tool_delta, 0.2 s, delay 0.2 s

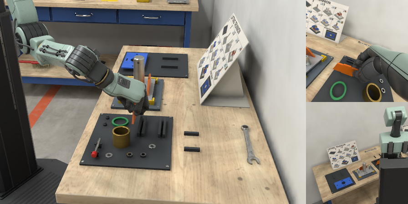R -54 569 1010, 8 93 35, 99 -5 -10, 0, tips 19 45 148, 32 64 150, 6 64 149, -14 52 67. Base. Camera 1512, 1 47 88, 100 -1 0

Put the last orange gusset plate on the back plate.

R578444513499503500501t504527488i496486494m501487493r500500500 B500500500
